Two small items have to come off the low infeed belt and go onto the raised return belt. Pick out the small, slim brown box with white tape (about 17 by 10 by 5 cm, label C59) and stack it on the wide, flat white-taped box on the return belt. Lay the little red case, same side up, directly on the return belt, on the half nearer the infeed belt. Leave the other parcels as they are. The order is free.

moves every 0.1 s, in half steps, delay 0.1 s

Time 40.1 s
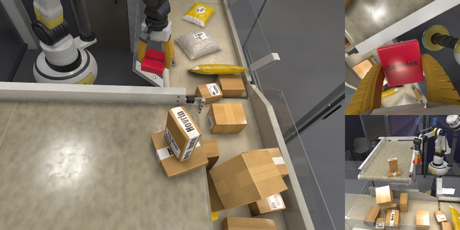C557 R497642395501600501402501520077e403584455

R443488425498488501500
R443492423498488501500
R445498419498488501500
R448504416498488501500
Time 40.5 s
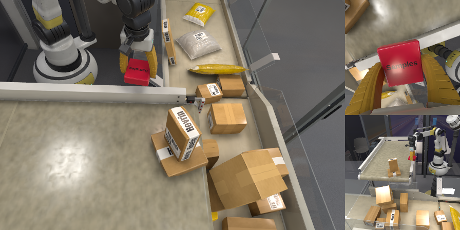C557 R484640378501600501401501511077e401585450

R451508414498488501500
R454512414498490501500
R455520411498490501500
R457526412498490501500
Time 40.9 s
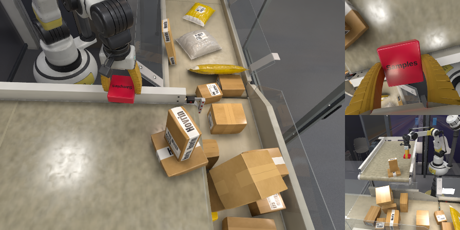C557 R475641361501600501400501503077e402587444

R458534416498492501500
R459540420497494500500
R465548428497496500500
R473556435498498501500
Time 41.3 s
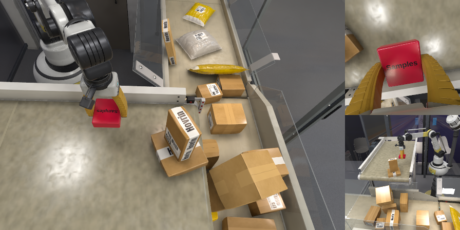C557 R464650340501600501400501496077e404592432

R482560451
R488556469
R489550483
R493542490
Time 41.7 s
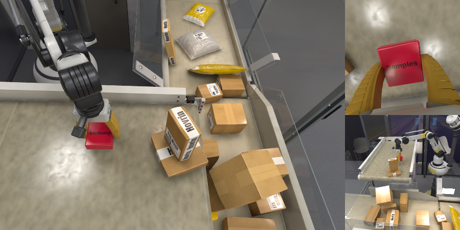C557 R460663331500600501400500496077e404595427

R498530494
R500518497
R500508500
hold
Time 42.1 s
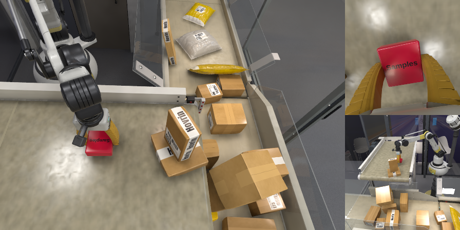C557 R460669329500600500400500496077e405596426

hold
hold
R500502500
R500508500
R500512500
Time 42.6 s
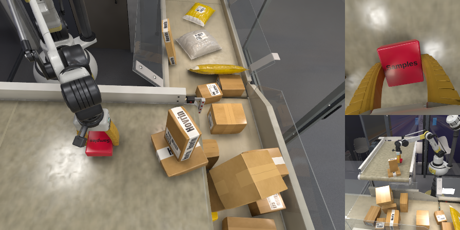C557 R460670329500600500400500496077e405596426

R500510500
R500506500
R500506500
R500504500
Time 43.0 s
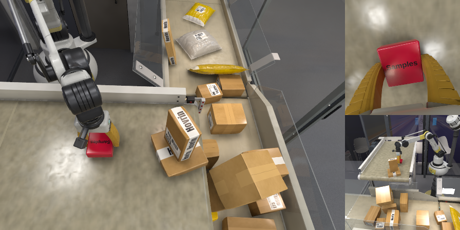C557 R460672329500600500400500496077e405596425

R500504500
R498504501
R498504501
R500504500
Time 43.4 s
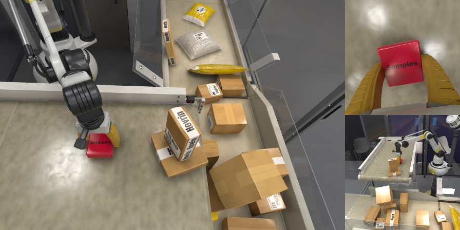C557 R460673330500600500400500496077e405596425

R501504502
R501504502
R500504500
hold
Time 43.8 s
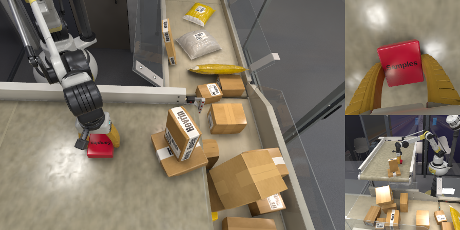C557 R460674330500600500400500496077e405596425

R500504500
R500504500
R500498500
hold
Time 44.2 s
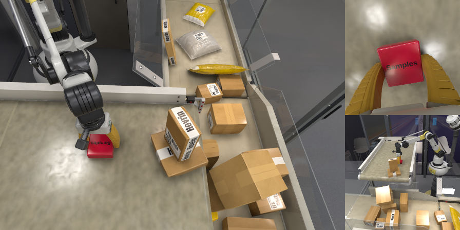C557 R460674330500600500400500496077e405596425

R500500500
hold
hold
hold
R500500500500500500531
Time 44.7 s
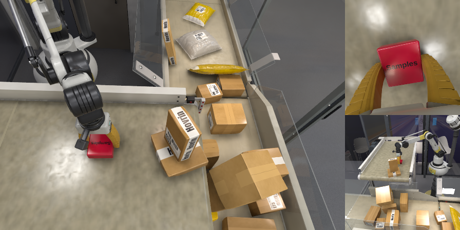C557 R460674330500600500400500496077e405596425

hold
hold
hold
hold
hold
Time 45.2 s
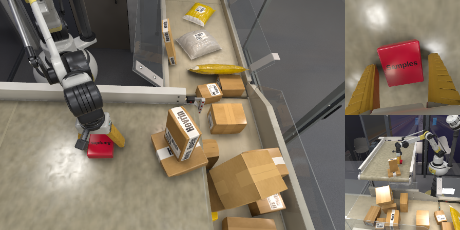C557 R460674330500600500400500496111e405596425

R500496500
R502484499
R502470499
R498448501
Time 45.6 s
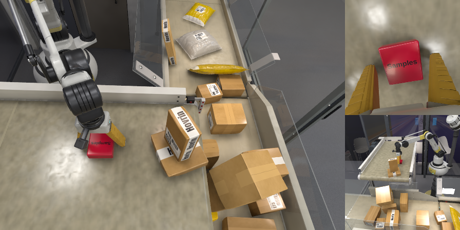C557 R460671329500600500400500496111e405596425

R497430502
R494420505
R492414506
R489414506
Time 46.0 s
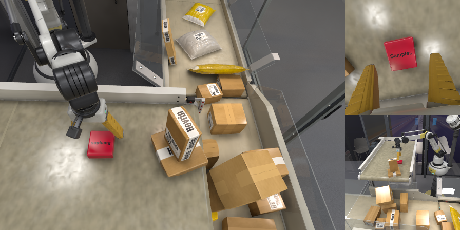C557 R459653330500600500400500496111e404595427

R488412507
R485416507
R482424506
R482438506
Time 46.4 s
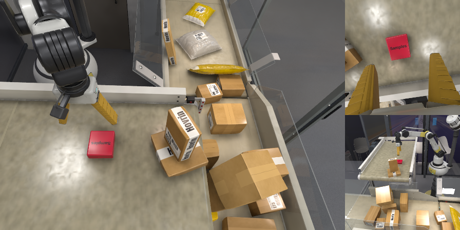C557 R456635332500600500400500496111e404595426

R483454508
R488468507
R492478503
R497490500
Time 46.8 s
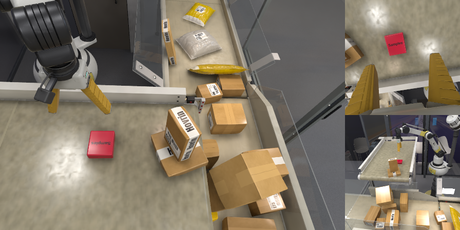C557 R453627333500600500400500496111e403596425

hold
R500500500
hold
hold
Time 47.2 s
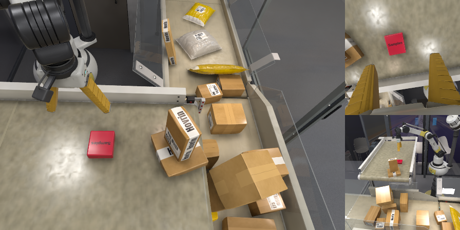C557 R453627333500600500400500496111e403596425

hold
hold
hold
hold
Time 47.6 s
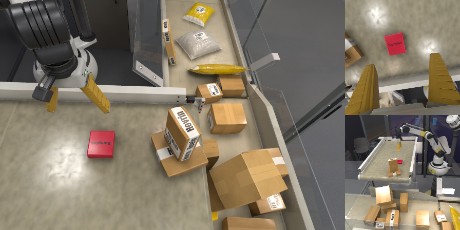C557 R453627333500600500400500496111e403596425

hold
hold
hold
hold
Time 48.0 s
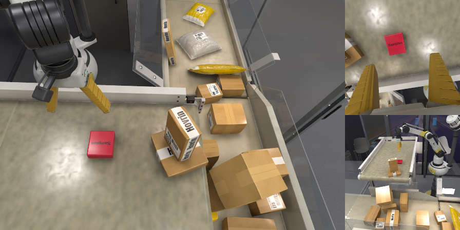C557 R453627333500600500400500496111e403596425

done
